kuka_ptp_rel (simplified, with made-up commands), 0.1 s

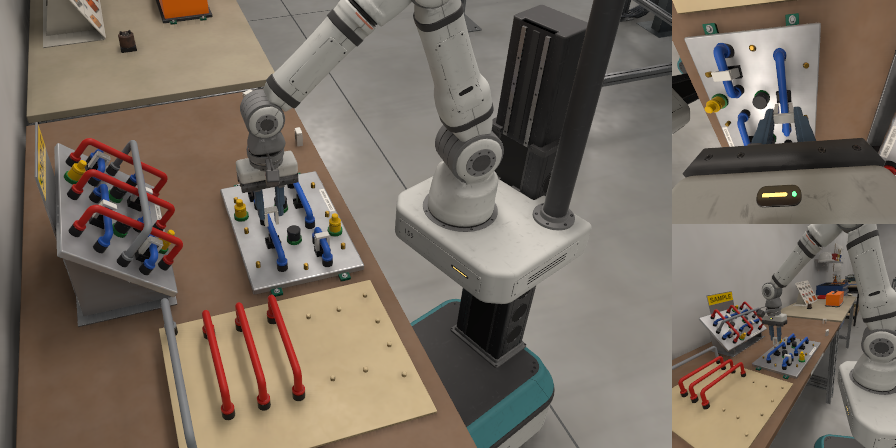R joints 21 13 119 0 48 -91, 459 -152 102, 0 0 -100, 94 -35 0, 27. Torso joints 453. Base. Camera 1025 783 978, -47 -60 -64, -79 62 0

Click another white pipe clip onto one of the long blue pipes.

PTP_REL {A1 0.10, A2 0.15, A3 -0.07, A4 0.00, A5 -0.07, A6 -0.10}
GRIP(1.0)
